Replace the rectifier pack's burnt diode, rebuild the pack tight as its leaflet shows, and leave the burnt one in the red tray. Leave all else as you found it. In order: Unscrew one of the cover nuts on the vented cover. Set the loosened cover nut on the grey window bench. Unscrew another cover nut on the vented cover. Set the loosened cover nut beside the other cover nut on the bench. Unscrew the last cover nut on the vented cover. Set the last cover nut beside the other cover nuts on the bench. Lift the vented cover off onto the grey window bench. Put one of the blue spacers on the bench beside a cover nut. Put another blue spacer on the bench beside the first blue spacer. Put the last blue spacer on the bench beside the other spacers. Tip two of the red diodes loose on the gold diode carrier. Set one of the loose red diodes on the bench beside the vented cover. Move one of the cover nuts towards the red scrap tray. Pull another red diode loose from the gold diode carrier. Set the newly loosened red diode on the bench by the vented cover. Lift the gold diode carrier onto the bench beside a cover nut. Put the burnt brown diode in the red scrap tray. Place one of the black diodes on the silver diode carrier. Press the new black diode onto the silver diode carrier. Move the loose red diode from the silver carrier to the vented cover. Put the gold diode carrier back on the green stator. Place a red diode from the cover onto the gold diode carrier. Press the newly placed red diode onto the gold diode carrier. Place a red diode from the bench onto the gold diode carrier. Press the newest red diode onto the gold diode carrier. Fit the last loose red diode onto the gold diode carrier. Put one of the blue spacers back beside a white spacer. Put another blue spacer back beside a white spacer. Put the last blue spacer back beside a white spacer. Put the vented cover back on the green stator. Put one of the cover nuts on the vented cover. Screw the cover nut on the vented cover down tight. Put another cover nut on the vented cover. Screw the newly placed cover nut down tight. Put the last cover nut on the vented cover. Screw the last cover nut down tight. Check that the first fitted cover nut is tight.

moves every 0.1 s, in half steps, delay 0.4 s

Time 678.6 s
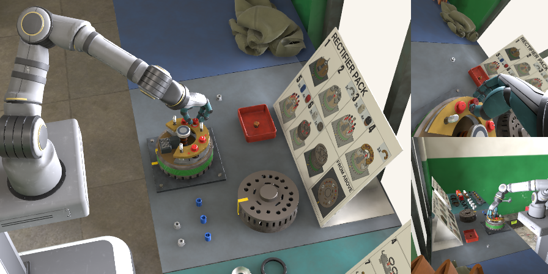C549 R485791511497600501590502543012t513529603i520553605m505553604e394730531

R500498498502500500500t500498501i500501501
R500498500502500500500
Rt500503500i500498500m500497500
R502500498t500506500i500494500m500495500
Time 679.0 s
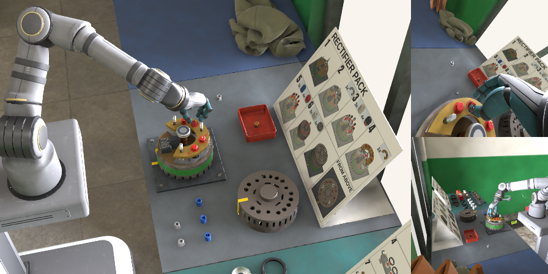C549 R485789511497600507590500543018t512524604i520554605m506555605e395728529

Rm500495500
Rt500505500i500495500m500495500
Rt501508497i499496498m500496498
Rt500502500i500498500m500498500
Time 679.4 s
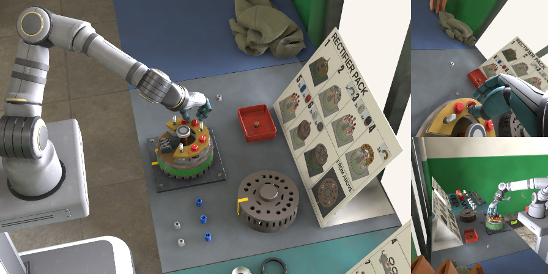C549 R484789511497600508590500543016t512525605i520554606m506554605e395727529

Rt501508497i499495498m500496498
Rt501515494i499492497m499492496
Rt501514494i499493497m499493496
Rt500506497i500497499m499496498
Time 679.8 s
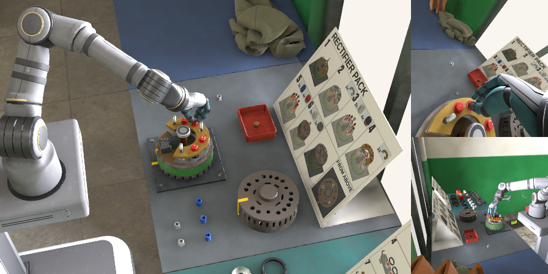C549 R484789511497600508590500543003t513532604i519547605m506548605e395727529

Rt501501500i500499500m500500501
Rt501500501
Rt500500501i499499500
Rt500498500i500501500m500501500
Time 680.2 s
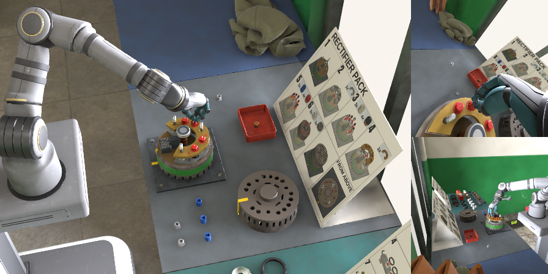C549 R485789511497600508590500543000t513538601i519544604m505544603e395727529

R500498498t500494501i500503500m500504500
R500498498498500500500t499487502i501510501m500511501
R500498498496500498500t499483502i500514501m500514501
hold
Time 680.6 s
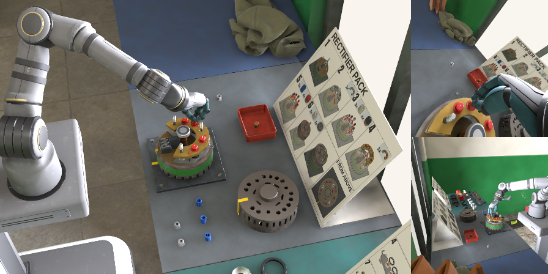C549 R484789511497600508590500543000t513537603i519545604m505545604e395727529

hold
Ri500502500
hold
hold
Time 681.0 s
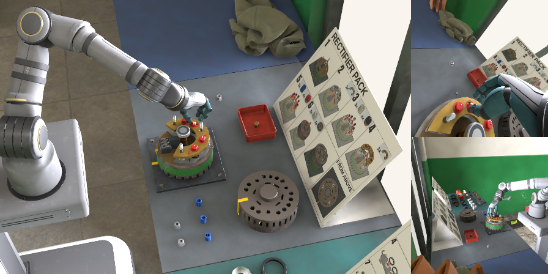C549 R484788511497600506590500543020t512524604i520556605m505556605e394728529

hold
R502496498500502500500
R502492498500504500500
R502486500500508500500
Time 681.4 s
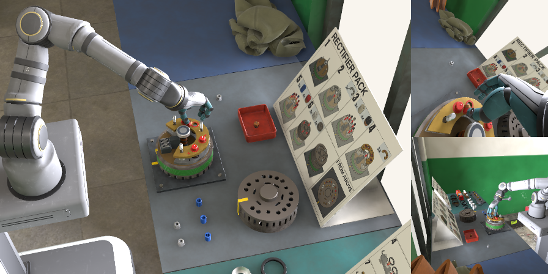C549 R484788511497600506590500543028t512519605i520560605m505560605e394728529

R502482500498512498500
R504482500498522498500
R504484500498528498500i500501500
R504488498498534500500e481532528
R504490500498538500500t500499500m500501500
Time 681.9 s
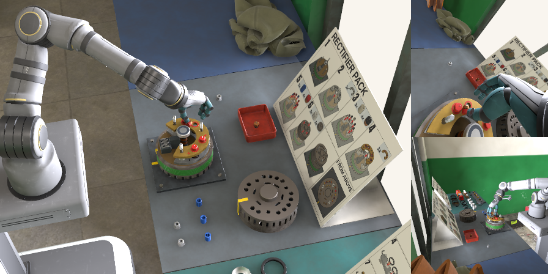C549 R485786511498600505592500539029t512519605i520560605m505560605e393728530

R504494500496540500500i500501500
R504494500498540500500t500498500i500501500m500502500
R504494498498540498500i500501500
R504496498498538500500t501498500i500502500m500502500
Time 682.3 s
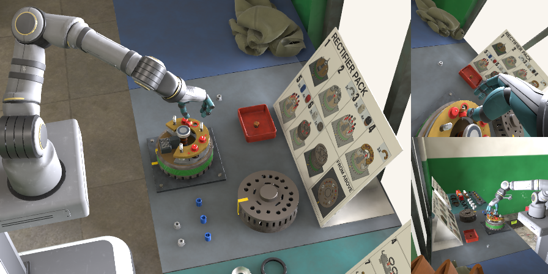C549 R485784510499600504598500520029t512518605i520560605m505560605e389733534

R504496498498538500500
R504498496498540500500t500498500i500502500m500502500
R502498496498540500500e495522511
R502498498500540500500t500498500i500502500m500502500e496510504
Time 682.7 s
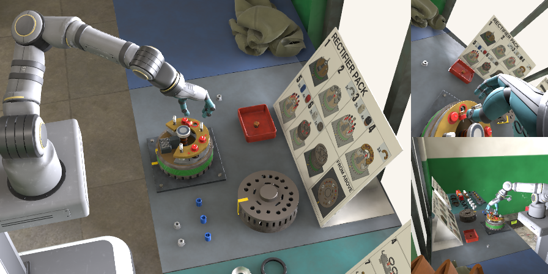C549 R486783510501600503600500497032t512517605i520561605m505562605e387738538

R502498498500538500500e498504502
R502498498500540500500t500498500i500502500m500502500e502508504
R502498496498540500500t500498500e506508503
R502498496500540500500t500497500i500502500m500502500e508506501
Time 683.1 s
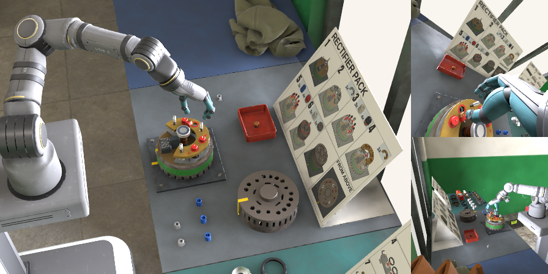C549 R486783509501600502595500469036t513515605i520564605m505564605e386744541

R504500496500538500500t500498500e512504501
R502500496500538500500t500498500i500502500m500502500e514504499
R502500498500532500500
R502500498500524500500e510500499
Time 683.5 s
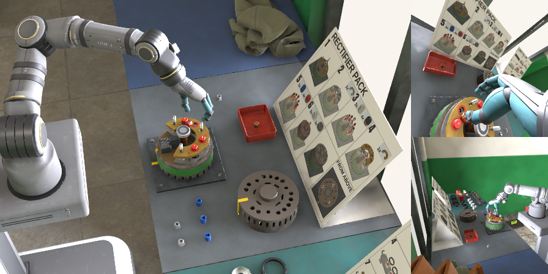C549 R486782509501600501586500449040t513513605i520565605m505566605e386745541

R502498498500514500500
hold
hold
hold
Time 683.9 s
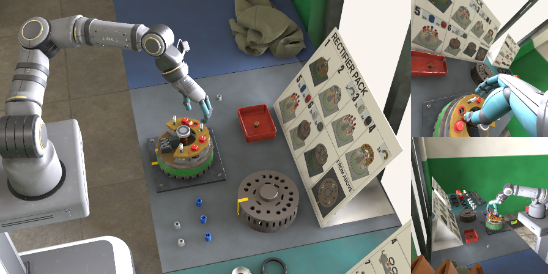C549 R486782509501600501571499430044t512511605i520567605m505568605e389746541

Rt500499500i500501500m500499500
Rt500495501i498507501m500491498
Rt500487501i496514501m499476483
Rt501482499i495518499m500471467
Rt501484498i495514497m500480466
Rt500490498m501491477
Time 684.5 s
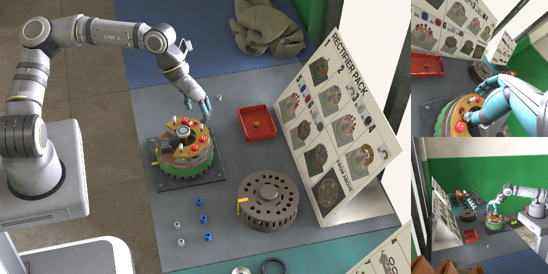C549 R486782509501600501569500428044t512511605i520568605m505567605e389746541

Rm500499489
Ri499503499m500499493
hold
Rt500505501i499494500
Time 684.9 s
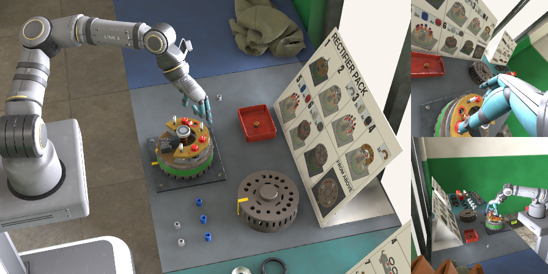C549 R486782509501600501569500428057t513493604i514586605m505538571e389746541

Rt500511501i500488501
Rt500512501
Rt500512500i500489500
Rt500511500i500488500
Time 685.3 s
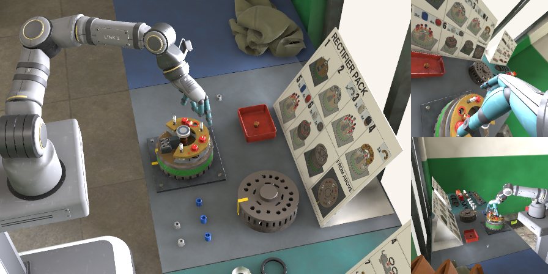C549 R486782509501600501569500428058t513491604i513587605m505536562e389746541

Rt500512500i500488500
Rt500512500i500488500
Rt500509500i500489500
Rt500508500i500495500
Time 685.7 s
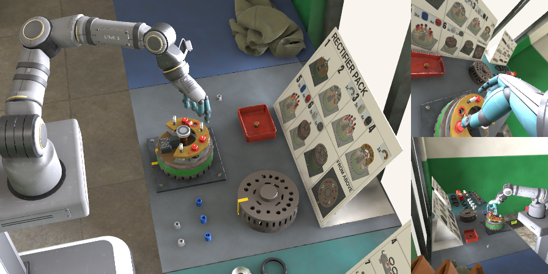C549 R486782509501600501569500428038t513504605i513573605m505536562e389746541

Rt500508500i500495500
Rt500502499i500495499
Rt500501500i500498500
Rt500501500i500499500
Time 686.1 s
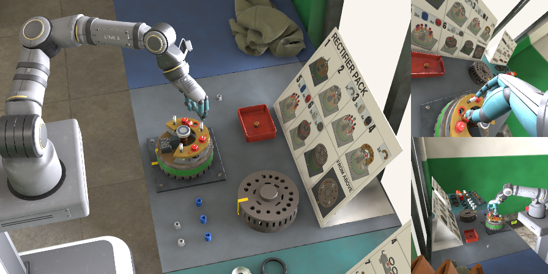C549 R486782509501600501569500428018t513516605i513559605m505536562e389746541

Rt500505499i500496499m500501499
Rt500502500i499500500m500501501
Rt500502500i500498500m500500501
Rt501505499i501495499m500500499
Rt500500501i500501500m501500500
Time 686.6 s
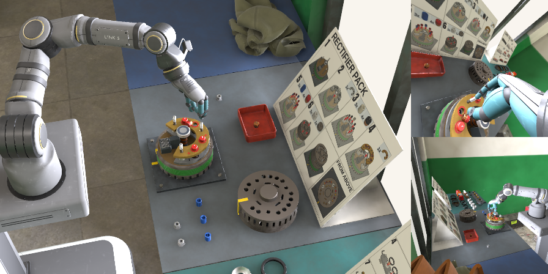C549 R486782509501600501569500428013t513521604i513556605m505536562e389746541

Rt500499500
Rm500500501
hold
hold
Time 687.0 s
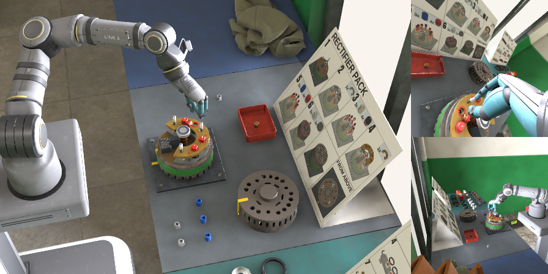C549 R486782509501600501569500428006t513525604i513551605m505536562e389746541

R498500498498492502500
R496500498496484504500i500501500
R492500499495474507500
R492500499493466507500t500499500
R490502501491460507500
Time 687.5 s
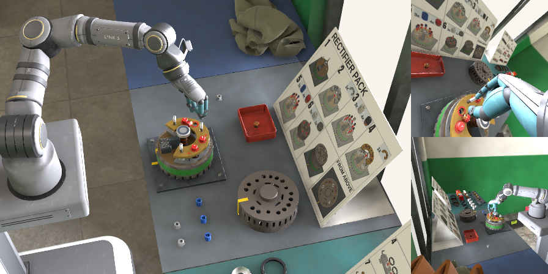C549 R486782509501600501569500428010t513523604i513555605m505537562e389746541

R490502501489460507500
R488504501488460505500
R488504499488460505500
R490506499488460505500
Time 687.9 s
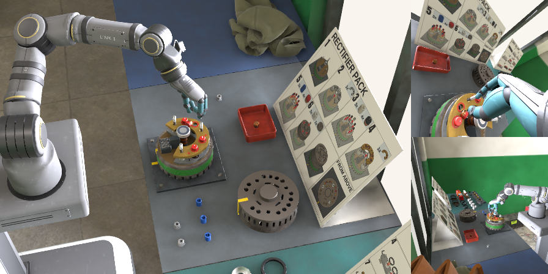C549 R484782509497600496583500444011t513523604i513556605m505537562e385741539

R494510501488460505500e484476484
R496514498488464503500
R496518498490472503500
R498520498492478501500
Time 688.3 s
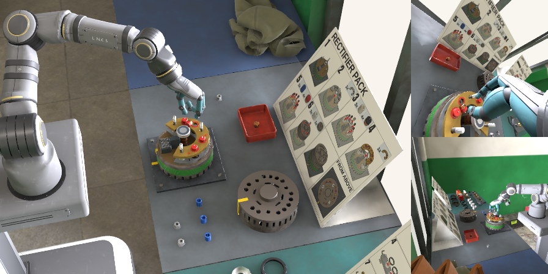C549 R482783509496599488593499464011t513523604i513556605m505537562e382737537

R500520498494484501500
R502518498496488500500
R502514498496492500500
hold
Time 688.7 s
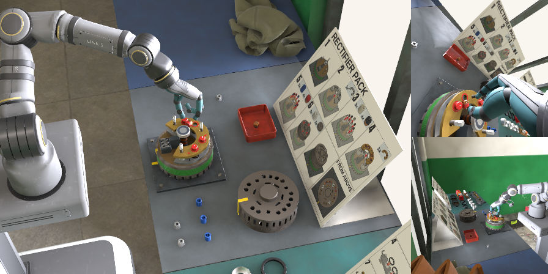C549 R481786509497598480599500485011t513523604i513556605m505537562e379733535

hold
hold
R500500498
R500502498
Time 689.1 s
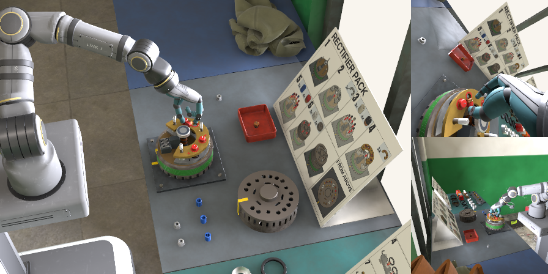C549 R481789509499597477600499493011t513523604i513556605m505537562e379731533

R500504496
R502506496
R502506498
R502506498
R500506498
hold
